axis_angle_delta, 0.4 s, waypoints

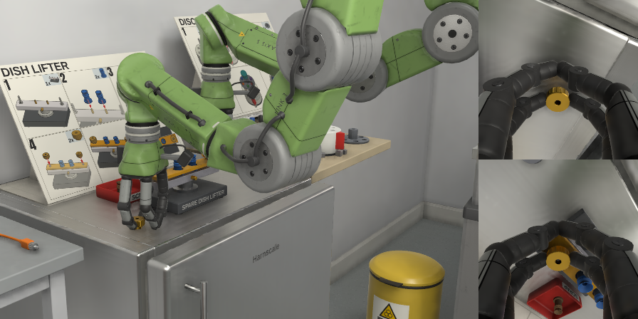R 496 -126 90, 1 0 -100, -72 69 0, 0, tips 18 -4 145, 18 6 145, -18 17 146, -18 -18 146. L 481 120 17, 0 -1 -100, -25 97 -1, 0, tips 18 4 145, 18 -6 146, -18 -17 146, -18 17 146. Base. Camera -214 927 422, 51 -82 -27, -85 -53 1

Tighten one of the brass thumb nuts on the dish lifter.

right position: -0.6 1.0 -0.1; rotation: 0.00 0.01 -1.00 35.4; thumb: 0.0 1.5 -0.8; index: 0.0 -2.3 -1.3; middle: 0.0 -2.5 -1.1; ring: 0.0 2.6 -1.2
left position: 0.0 0.0 0.0; thumb: 0.0 -1.5 -0.8; index: 0.0 2.3 -1.3; middle: 0.0 2.5 -1.1; ring: 0.0 -2.5 -1.1
base: 0.0 0.0 0.0
